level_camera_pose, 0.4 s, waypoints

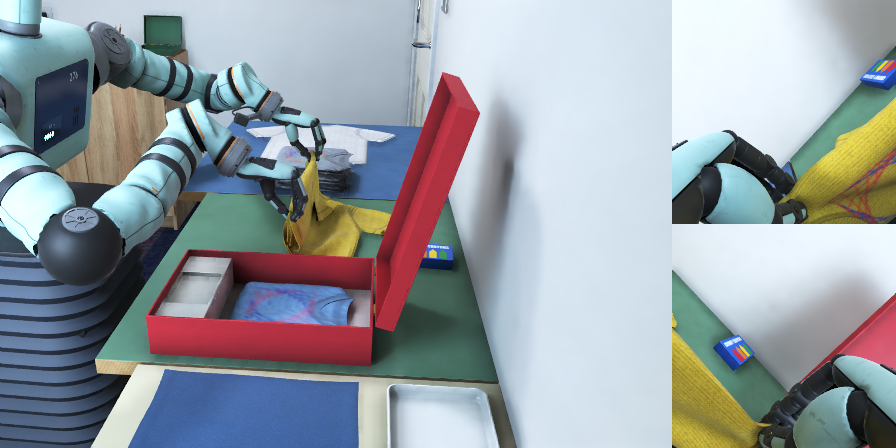R -61 402 919, 31 95 -2, 95 -31 -7, 0, tips 15 32 104, 18 43 106, 6 41 104. L -39 402 1215, 31 95 -3, -95 31 7, 0, tips 14 -34 103, 17 -47 105, 3 -41 104. Base. Camera 512, 1 41 91, 100 -2 0
R485600480531595498595469493000t500500500i500500500m500500500 L490600554531595497405531507000t500500500i500500500m500500500 B500500500

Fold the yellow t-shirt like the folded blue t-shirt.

R478607481529596498595471493000t502529485i497479489m498494496 L484606554529596498405529507000t502474486i499520491m501506496
